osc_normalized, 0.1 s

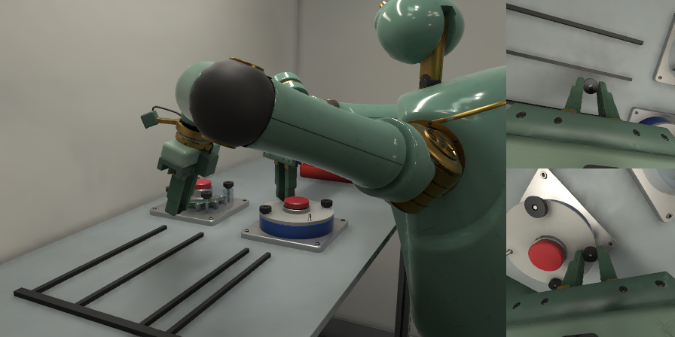R 438 4 882, 0 0 -100, 85 -53 0, 23. L 525 269 919, 31 0 -95, 0 -100 0, 22. Base. Camera 5 981 1195, 45 -86 -24, -89 -46 0

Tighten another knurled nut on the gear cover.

[0.002, 0.001, 0.000, 0.000, 0.000, 0.000, 0.28, 0.000, 0.000, 0.000, 0.000, 0.000, 0.000, 1.00, 0.000, 0.000, 0.000]
